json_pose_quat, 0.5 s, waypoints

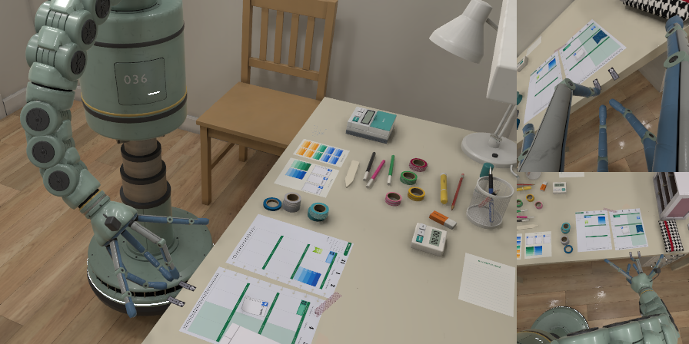R 625 -57 5, 53 55 -64, -45 -46 -77, 25, tips 0 -19 191, 139 -45 165, 11 15 191, -11 15 192, -137 -44 167. Camera 1366 -188 807, -75 32 -58, 36 93 4
{"arm": {"position": [0.625, -0.057, 0.005], "rotation": [0.392, -0.839, 0.344, -0.157], "gripper": 0.025, "thumb": [0.000, -0.019, 0.191], "index": [0.139, -0.045, 0.165], "middle": [0.011, 0.015, 0.191], "ring": [-0.011, 0.015, 0.192], "little": [-0.137, -0.044, 0.167]}}

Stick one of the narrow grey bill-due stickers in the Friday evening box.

{"arm": {"position": [0.645, -0.039, 0.005], "rotation": [0.391, -0.837, 0.347, -0.159], "index": [0.138, -0.045, 0.165], "middle": [0.011, 0.016, 0.191], "ring": [-0.011, 0.015, 0.191], "little": [-0.139, -0.046, 0.165]}}
